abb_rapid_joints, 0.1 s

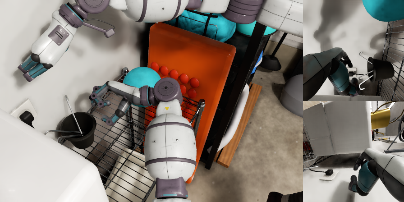R joints 108 1 -82 51 110 -41 -81, 912 297 389, 67 29 -69, -31 95 9, 9, tips 24 37 133, 26 79 136, 9 54 93. L joints 62 34 -57 108 -18 -88 16, 797 219 188, 44 76 -47, -90 33 -29, 27, tips 24 -25 135, 25 -89 135, 9 -54 93. Torso joints 538. Camera 376 579 857, 33 -56 -76, -86 -51 0
T_ROB_R: MoveAbsJ [107.8,0.9,-82.1,50.6,110.3,-41.5,-81.3], vmax, fine, tool0;
T_ROB_R: g_MoveTo 9.0;
T_ROB_R: Set_thumb [24.0,37.2,133.1];
T_ROB_R: Set_index [26.0,79.1,135.7];
T_ROB_R: Set_middle [8.8,54.0,92.7];
T_ROB_L: MoveAbsJ [62.2,34.4,-57.1,108.0,-17.8,-87.7,16.4], vmax, fine, tool0;
T_ROB_L: g_MoveTo 26.5;
T_ROB_L: Set_thumb [24.0,-24.9,134.6];
T_ROB_L: Set_index [24.8,-89.2,134.9];
T_ROB_L: Set_middle [8.6,-54.5,92.9];
Set_torso [538.1];

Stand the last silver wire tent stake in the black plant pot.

T_ROB_R: MoveAbsJ [107.8,0.9,-82.1,50.7,110.2,-41.5,-81.3], vmax, fine, tool0;
T_ROB_R: Set_thumb [23.9,36.4,133.1];
T_ROB_R: Set_index [26.0,79.4,135.7];
T_ROB_R: Set_middle [8.8,54.0,92.4];
T_ROB_L: MoveAbsJ [63.2,33.1,-56.8,109.3,-17.4,-90.4,14.6], vmax, fine, tool0;
T_ROB_L: g_MoveTo 27.7;
T_ROB_L: Set_thumb [24.1,-24.8,133.3];
T_ROB_L: Set_index [24.8,-90.9,134.9];
T_ROB_L: Set_middle [8.6,-54.0,92.4];
